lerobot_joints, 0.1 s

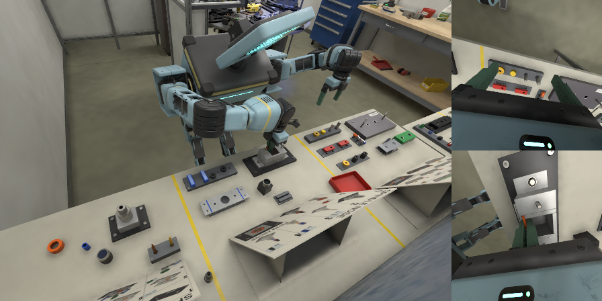R joints 138 2 -100 103 -75 78 8, 382 68 58, 0 0 -100, 100 -2 0, 3. L joints 132 98 -72 128 109 -114 35, 299 454 162, 0 -1 -100, -1 100 -1, 110. Torso joints 358. Base. Camera 844 -456 734, -57 37 -73, 46 88 8
{"right_j1.pos": 138.1, "right_j2.pos": 2.1, "right_j3.pos": -100.1, "right_j4.pos": 102.8, "right_j5.pos": -74.6, "right_j6.pos": 77.5, "right_j7.pos": 8.3, "right_grip.pos": 3, "left_j1.pos": 132.3, "left_j2.pos": 98.0, "left_j3.pos": -71.7, "left_j4.pos": 128.0, "left_j5.pos": 108.6, "left_j6.pos": -113.7, "left_j7.pos": 34.6, "left_grip.pos": 100, "t1.pos": 358.5, "forward.pos": 0.0, "left.pos": 0.0, "turn_left.pos": 0.0}

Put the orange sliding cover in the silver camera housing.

{"right_j1.pos": 137.9, "right_j2.pos": 1.9, "right_j3.pos": -100.3, "right_j4.pos": 102.7, "right_j5.pos": -74.8, "right_j6.pos": 77.4, "right_j7.pos": 8.3, "right_grip.pos": 0, "left_j1.pos": 132.3, "left_j2.pos": 98.0, "left_j3.pos": -71.7, "left_j4.pos": 127.9, "left_j5.pos": 108.6, "left_j6.pos": -113.7, "left_j7.pos": 34.6, "left_grip.pos": 100, "t1.pos": 358.3, "forward.pos": 0.0, "left.pos": -0.2, "turn_left.pos": 0.0}
